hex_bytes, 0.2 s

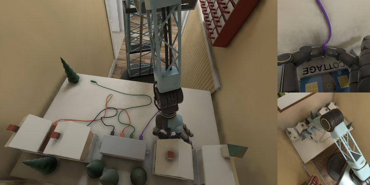R 166 650 157, 18 93 -32, 96 -23 -13, 3, tips 0 -15 158, 30 102 174, 0 12 161, -30 95 177. Base. Camera 676, 2 84 54, 100 -2 0

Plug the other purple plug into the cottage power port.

7E880D80D800800800FFF800800800800800800800800800800800800800800800
